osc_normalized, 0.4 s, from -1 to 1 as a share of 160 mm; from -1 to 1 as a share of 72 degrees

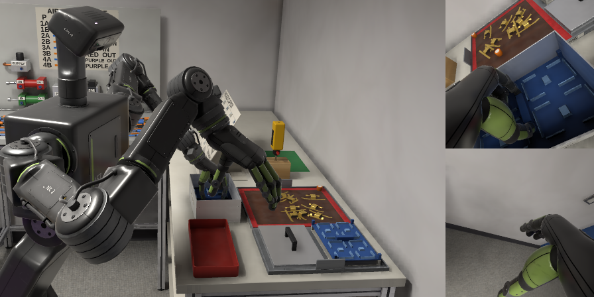R 462 -169 363, 0 0 -100, 100 0 0, 96, tips 15 -12 123, 21 106 124, 4 106 125, -13 107 122, -28 104 102. L 246 487 44, 4 -11 -99, -92 -39 1, 32, tips 15 -14 124, 15 -78 126, 6 -45 62, -10 -43 56, -22 -42 51. Base. Camera 612 -1026 754, -21 92 -33, 97 24 5

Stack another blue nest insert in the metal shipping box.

[0.000, 0.000, 0.000, 0.000, 0.000, 0.000, -1.00, 0.000, 0.000, 0.000, 0.000, 0.000, 0.000, 0.000, 0.000, 0.000, 0.000, 0.000, 0.000, 0.000, 0.000, 0.000, 0.000, 0.000, 0.000, 0.000, 0.000, 0.000, 0.09, -0.002, 0.043, 0.000, -0.002, -0.059, 0.001, 0.000, 0.013, 0.044, 0.001, 0.008, 0.020, -0.002, 0.006, 0.018, 0.000, 0.000, 0.000]
